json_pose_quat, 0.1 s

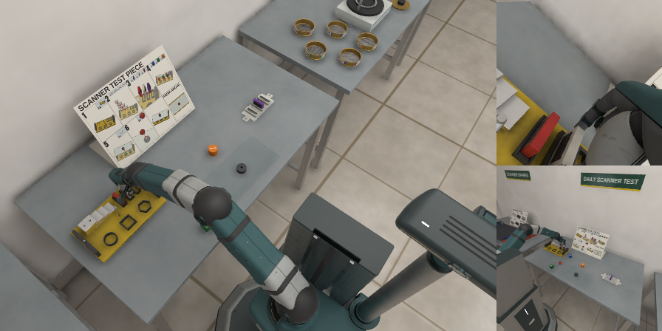R 65 -709 58, 0 0 -100, -1 -100 0, 30, tips 15 15 124, 15 75 125, 6 45 63. Base. Camera 362 8 1301, -45 -29 -85, -61 79 5
{"arm": {"position": [0.065, -0.709, 0.058], "rotation": [0.001, 1.000, -0.006, -0.001], "gripper": 0.030, "thumb": [0.015, 0.015, 0.124], "index": [0.015, 0.075, 0.125], "middle": [0.006, 0.045, 0.063]}, "base": [0.000, 0.000, 0.000]}

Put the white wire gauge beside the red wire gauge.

{"arm": {"position": [0.065, -0.709, 0.056], "rotation": [0.001, 1.000, -0.005, 0.000], "gripper": 0.014, "thumb": [0.016, 0.026, 0.123], "index": [0.016, 0.064, 0.123]}}
